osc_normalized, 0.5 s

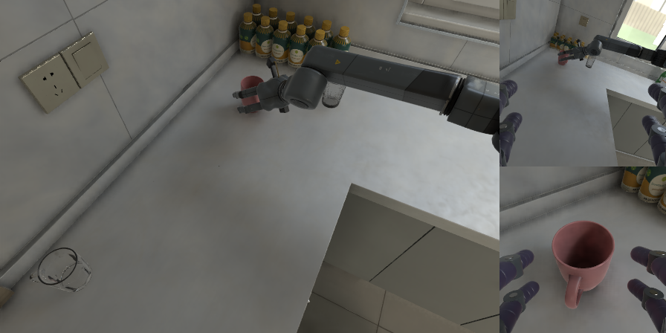R 742 -712 82, 67 -42 -61, -53 -85 0, 115, tips 22 -67 176, 22 67 176, -22 67 176, -22 -67 176. L 615 88 319, 2 -98 -22, -95 -8 30, 151, tips 22 88 176, 22 -88 176, -22 -88 176, -22 88 176. Camera 429 -50 686, 27 -53 -80, -89 -46 0

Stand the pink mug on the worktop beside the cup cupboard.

[0.110, -0.069, -0.094, 0.000, 0.000, 0.000, -0.31, 0.000, 0.035, 0.000, 0.000, -0.067, 0.000, 0.000, -0.063, 0.000, 0.000, 0.058, 0.000, 0.000, 0.000, 0.000, 0.000, 0.000, 0.000, -1.00, 0.000, 0.000, 0.000, 0.000, 0.000, 0.000, 0.000, 0.000, 0.000, 0.000, 0.000, 0.000]
